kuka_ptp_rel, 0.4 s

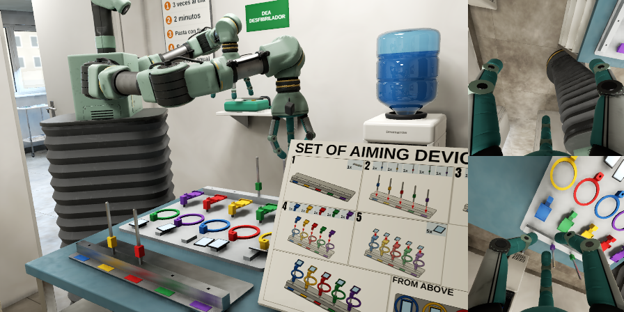R joints 84 54 -71 70 -145 126 10, 560 -464 189, 2 -4 -100, -76 64 -4, 33, tips 0 -24 146, 22 13 146, -21 13 147. L joints 110 23 -89 102 -109 116 -49, 448 63 307, 0 0 -100, 0 -100 0, 142, tips 0 82 147, 71 -41 147, -71 -41 147. Torso joints 427. Base. Camera 366 -1468 407, 5 98 -21, 100 -6 -6

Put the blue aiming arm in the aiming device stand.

R: PTP_REL {A1 2.93, A2 -9.01, A3 -4.88, A4 -12.82, A5 3.36, A6 -5.51, A7 0.21}
L: PTP_REL {A1 0.53, A2 -0.19, A3 0.13, A4 -0.24, A5 0.28, A6 0.39, A7 -0.18}
SET_torso({t1 -4.1})
